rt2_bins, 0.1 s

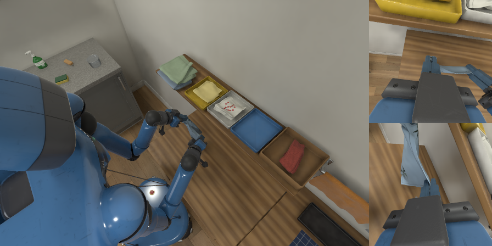R 505 -40 255, 71 46 -53, 68 -26 69, 6. L 504 98 299, 74 -5 -67, -7 -100 0, 4. Base. Camera 205 -392 1138, 28 47 -84, 78 -62 -9

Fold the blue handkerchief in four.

0 129 126 131 117 126 127 249 128 129 124 129 130 128 253 128 128 128
